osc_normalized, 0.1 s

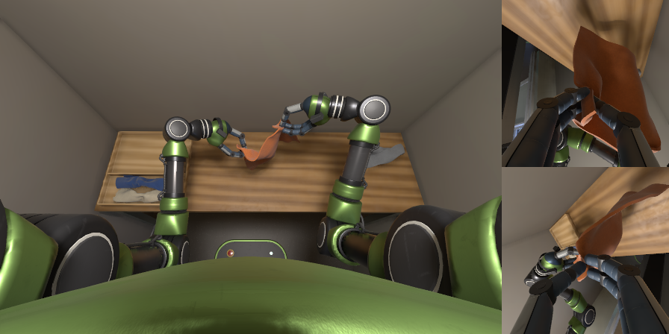R 488 -108 353, 6 68 -73, -37 -67 -65, 0, tips 0 -8 145, 12 7 145, -12 9 146. L 454 28 244, -23 -69 -68, 81 -53 26, 0, tips 0 7 146, 12 -2 146, -12 -3 148. Base. Head 0 66. Camera 93 0 918, 41 0 -91, 0 -100 0

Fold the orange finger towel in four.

[0.029, -0.009, -0.034, -0.026, 0.020, -0.071, 1.00, 0.000, 0.000, 0.000, 0.000, 0.000, 0.000, 0.000, 0.000, 0.000, 0.049, 0.027, 0.014, 0.046, -0.052, 0.036, 0.99, 0.000, 0.000, 0.000, 0.000, 0.000, 0.000, 0.000, 0.000, 0.000, 0.000, 0.000, 0.000, 0.000, 0.000]
